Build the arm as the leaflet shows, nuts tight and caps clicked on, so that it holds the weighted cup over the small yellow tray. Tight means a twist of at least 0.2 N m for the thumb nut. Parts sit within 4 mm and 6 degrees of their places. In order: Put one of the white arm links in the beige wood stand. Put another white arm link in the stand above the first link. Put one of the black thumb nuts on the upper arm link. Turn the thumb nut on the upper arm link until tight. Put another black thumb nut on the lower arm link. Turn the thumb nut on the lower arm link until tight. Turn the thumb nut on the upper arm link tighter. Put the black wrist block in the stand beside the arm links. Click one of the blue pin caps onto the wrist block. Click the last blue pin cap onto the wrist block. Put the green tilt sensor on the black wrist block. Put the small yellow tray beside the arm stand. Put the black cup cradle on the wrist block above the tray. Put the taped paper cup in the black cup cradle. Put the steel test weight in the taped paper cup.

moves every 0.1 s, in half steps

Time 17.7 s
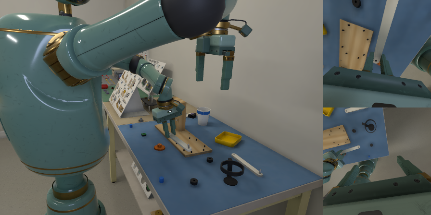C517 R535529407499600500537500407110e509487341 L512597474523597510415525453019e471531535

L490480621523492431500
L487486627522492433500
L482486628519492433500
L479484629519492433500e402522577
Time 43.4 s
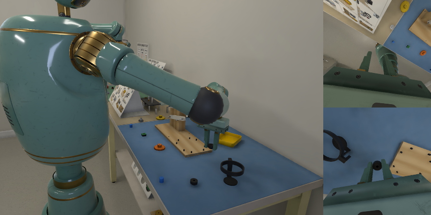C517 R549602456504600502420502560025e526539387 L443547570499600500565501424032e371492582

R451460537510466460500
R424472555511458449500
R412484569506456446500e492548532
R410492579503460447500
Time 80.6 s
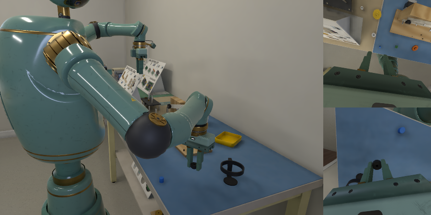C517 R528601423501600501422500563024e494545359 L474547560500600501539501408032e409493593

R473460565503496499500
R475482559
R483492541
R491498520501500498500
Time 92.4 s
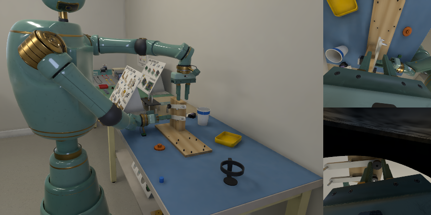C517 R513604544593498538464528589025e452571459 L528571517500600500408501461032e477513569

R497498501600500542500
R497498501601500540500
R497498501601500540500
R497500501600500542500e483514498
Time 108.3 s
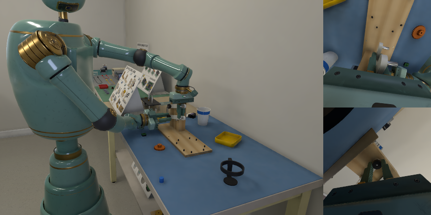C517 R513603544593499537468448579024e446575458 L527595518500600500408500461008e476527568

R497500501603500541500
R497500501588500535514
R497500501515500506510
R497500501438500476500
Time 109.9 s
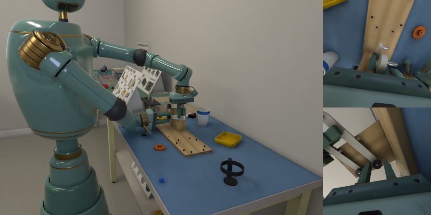C517 R514604543592499539494598517034e457565461 L527595518500600500408500461008e476527567

R500498500399502460500
R500498500406500464500
R498498499441500478500
R498498499480500491500
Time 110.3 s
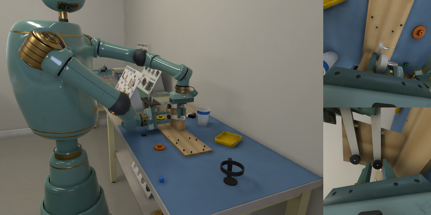C517 R514603542592501538518588456034e460561464 L527595518500600500408500461008e475527567

hold
hold
R500500500544500519485
R500500500586500534500e489518492
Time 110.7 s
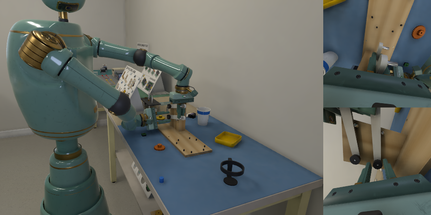C517 R514604542592501539513593466029e460562463 L527595518500600500408500461008e476527567

R498500499601500540500
R497498501601500540500
R497498501601500540500
R498498499603500541493
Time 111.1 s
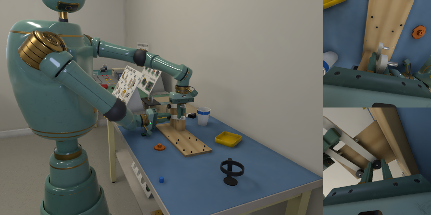C517 R514604543592499539484590541024e456567461 L527595518500600500408500461008e476527568

R500498500601500540504
R500500500600500542500e482516495
R500500500600500542500
R497500501600500542500
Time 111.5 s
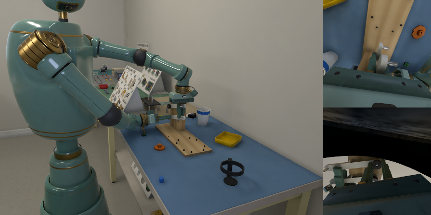C517 R513604544593498538464528589024e451571459 L527595518500600500408500461008e475527568

R497500501601500540500
R497500501601500540500
R497500501602498543500e482514495
R498500499602498543500
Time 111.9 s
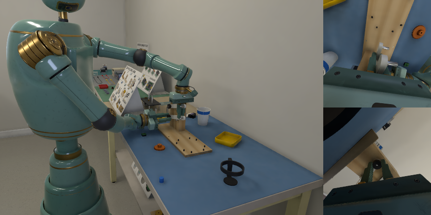C517 R513603544593498537468448579024e446575458 L527595518500600500408500461008e476527567

R498500499600500542500
R498500499586500534514
R497500501515500506511e500500500
R497500501438500476500
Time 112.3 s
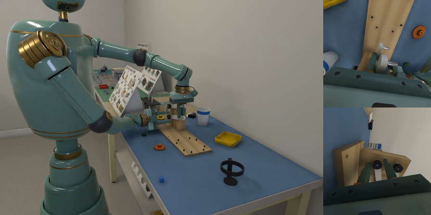C517 R513602544593499537482412543035e443577458 L527595518500600500408500461008e476527567

R498498499404500463500
R498500499399500460500
R500498500398500457500e523482503
R500498500398500457500
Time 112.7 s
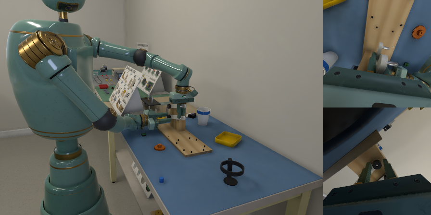C517 R513603544593498538463473589035e448574458 L527595518500600500408500461008e475527567

R500500500399502460500
R500500500399502460500e524480506
R500498500399500460500
R500500500399500460500
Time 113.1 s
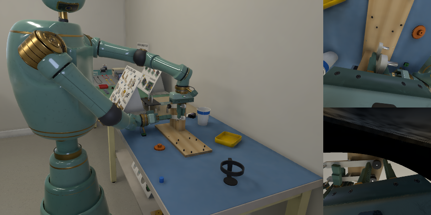C517 R513604544592499538468553579035e453570459 L527595518500600500408500461008e476527567

R498500499399500460500
R498498499399500460500
R500498500399500460500e523474512
R500498500399500460500
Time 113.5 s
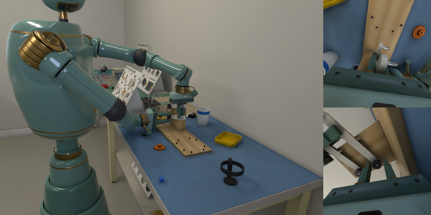C517 R514604543592500539493598517035e457565461 L527595518500600500408500461008e476527567

R500498500399500460500
R500500500414500466485
R498500499485500494500
R498498499561500526500
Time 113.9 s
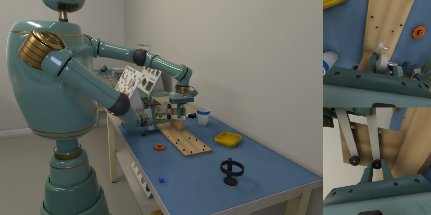C517 R514604542592500539513594468024e460562463 L527595518500600500408500461008e476527567

R498498499597500540492
R498498499603500541500e483522489
R498500499603500541500
R499500497603500541504
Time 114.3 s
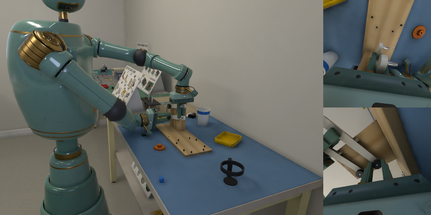C517 R514604543592499539484590540024e456567461 L527595518500600500408500461008e476527567

R499500497602500543500
R499500497602500543500
R498500499602500543500e480518494
R498500499602500543500
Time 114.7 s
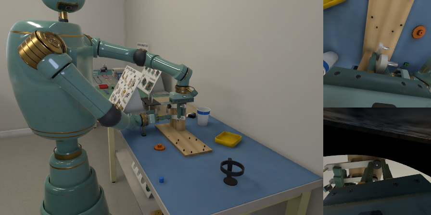C517 R513604544592498538464528589024e451571459 L527595518500600500408500461008e476527568

R498500499600500542500
R498500499601500540500
R497500501603500541500e479514500
R497500501600500542500
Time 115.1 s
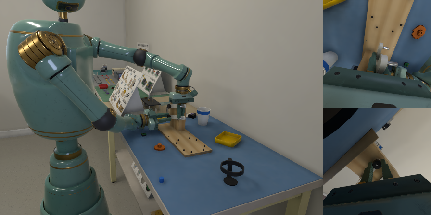C517 R513603544593498537468448579024e447575458 L527595518500600500408500461008e476527567

R497500501600500542500
R497500501587500537515
R497500501514500507511
R497500501440500477500
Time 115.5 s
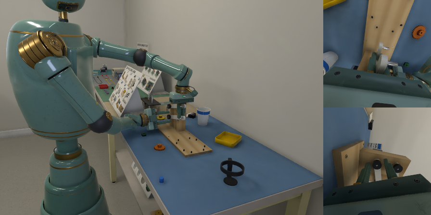C517 R513602544593499536482412543035e443577458 L527595518500600500408500461008e476527567

R499498497405500461500e523484499
R499498497397500459500
R500498500397500459500
R499500502399500460500
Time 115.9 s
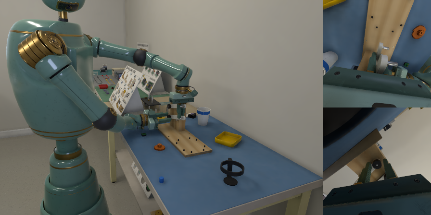C517 R513603544593499537464473589035e448574458 L527595518500600500408500461008e475527567

R499500502399500460500e525482504
R500498500400500458500
R500498500400500458500
R500498500399500460500
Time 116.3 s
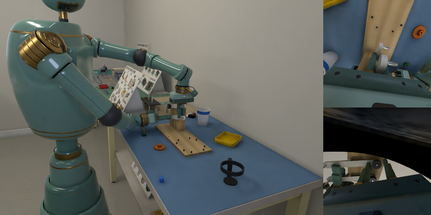C517 R513604544592498538468552579035e452570459 L527595518500600500408500461008e476527567

R498500499399500460500e523478508
R498500499399500460500
R500498500400500458500
R500498500400500458500
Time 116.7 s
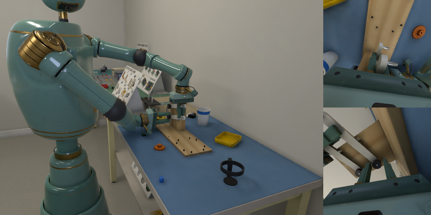C517 R514604543592499539493598518035e457565461 L527595518500600500408500461008e476527567

R500498500399502460500e521472516
R500500500404502463500
R500500500441500478500
R498498499481500492500
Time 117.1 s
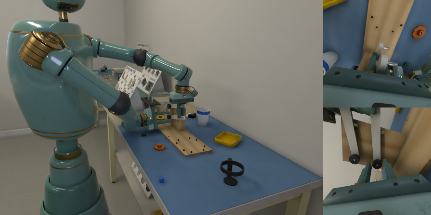C517 R514604542592501539518588456035e461561464 L527595518500600500408500461008e476527567

R498498499498500499500
hold
R500498500507500504485
R500498500543500518500
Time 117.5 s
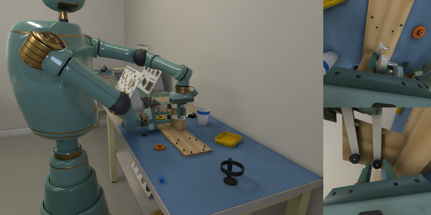C517 R514603542592501539518588456029e461561464 L527595518500600500408500461008e476527567

R498500499582500532500
R498498499599500539493
R498498499601500540500
R498498499603500541500e481520488
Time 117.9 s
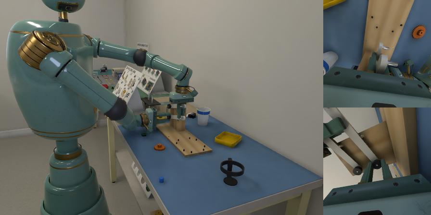C517 R514604543592500539491597522024e457566461 L527595518500600500408500461008e476527567

R498498499603500541504
R498498499600500542500
R498498499600500542500
R498500499601500540500
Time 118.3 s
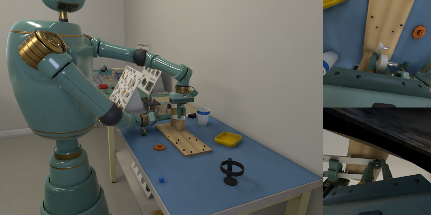C517 R514604544592499538467547582024e452571459 L527595518500600500408500461008e476527567

R498500499601500540500e482516495
R496500498600500542500
R496500498600500542500
R496498498602500543500
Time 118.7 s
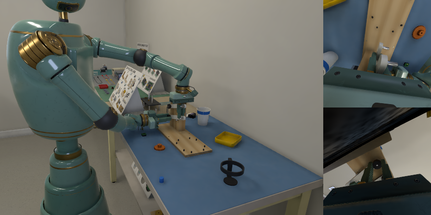C517 R513603544593498537465467588024e448575458 L527595518500600500408500461008e476527567

R496498498602500543500
R496498498603500541500e480512499
R496498498595500539500
R496498498559500525500
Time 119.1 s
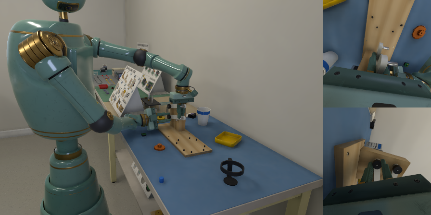C517 R514602544593499537484409538024e443577458 L527595518500600500408500461008e476527567

hold
R496498498504500502500
hold
hold
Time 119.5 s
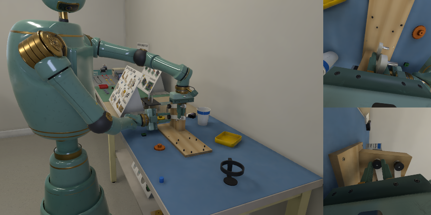C517 R514602544593499537488405529024e443578458 L527595518500600500408500461008e476527567

R496498498500500500515
R496498498500500500514
hold
R497500501
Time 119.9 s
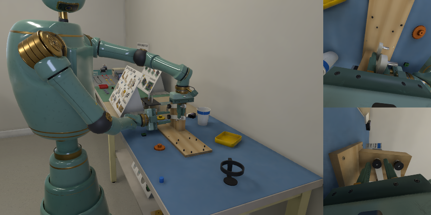C517 R513602544593499536488405529038e442578458 L527595518500600500408500461008e476527567

R496500500492500498500
R488498498461500484500
R479496493426500470500
R474492489409500463500
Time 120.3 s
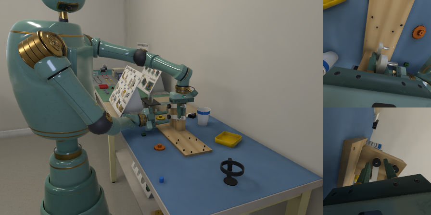C517 R510602543593499537475426562038e443578456 L527595518500600500408500461008e476527567

R474486489407500462500e517492480
R480476494407500462500e526484485
R490466497407500462500e530480486
R496460498407500462500e534478491
